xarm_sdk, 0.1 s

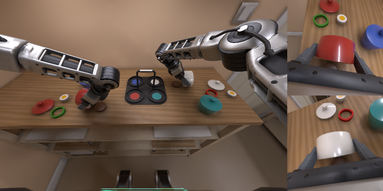R 558 -246 934, -8 -73 -68, -99 12 0, 90. L 405 261 935, 14 72 -68, 98 -20 0, 91. Base. Head 0 48. Camera 119 0 1277, 67 0 -74, 0 -100 0
right.set_servo_cartesian([557.9, -245.6, 933.7, 179.9, -47.1, -96.6])
right.set_gripper_position(698)
left.set_servo_cartesian([405.3, 260.5, 935.1, 179.9, -47.0, 78.9])
left.set_gripper_position(701)
base.move(0.0, 0.0, 0.0)
head.move(-0.1, 48.1)

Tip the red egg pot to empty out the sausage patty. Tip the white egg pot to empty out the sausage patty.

right.set_servo_cartesian([557.8, -245.6, 934.1, 179.9, -47.0, -96.6])
right.set_gripper_position(621)
left.set_servo_cartesian([404.4, 260.3, 935.3, 179.8, -47.1, 78.9])
left.set_gripper_position(623)
head.move(-0.2, 48.1)
